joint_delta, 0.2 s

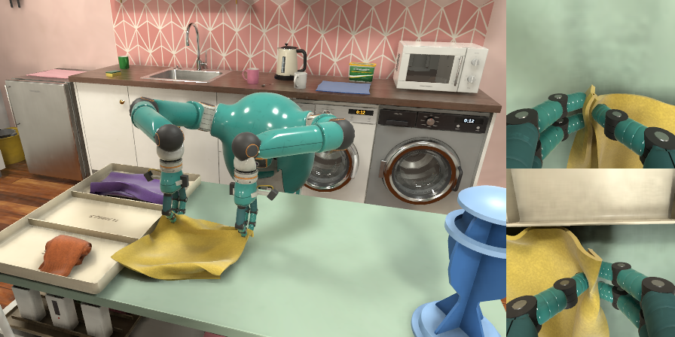R joints 137 49 -91 70 -73 87 47, 633 -102 852, 5 0 -100, -100 -5 -5, 1, tips 0 -9 142, 12 9 145, -12 9 145. L joints 134 49 -87 68 -76 90 47, 640 111 854, 5 0 -100, 100 -1 5, 3, tips 0 10 143, 12 -11 146, -12 -10 145. Torso joints 280. Base. Camera 1433 367 1408, -88 -26 -41, -29 96 1

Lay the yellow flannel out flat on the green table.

R528520506535480492529499t500519490i500484493m500484493 L526522507533483495519497t500480489i500517492m500517492 B500500500
